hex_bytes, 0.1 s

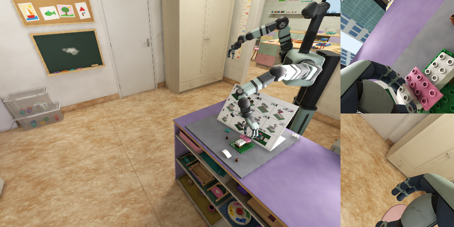R 591 419 1637, 1 100 0, -27 0 96, 47, tips 13 9 104, 20 69 105, 5 69 105, -8 34 55. L 473 673 763, -1 100 0, -49 0 87, 31, tips 14 -16 104, 20 -60 105, 5 -59 106, -8 -36 46. Base. Camera 752, -2 55 84, 100 3 0

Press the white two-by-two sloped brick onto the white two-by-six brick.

8008008008008008006978008008008008008008008008008008008007F77F77A480080080075E8008277FB8007D58008007D480180080D834800800800
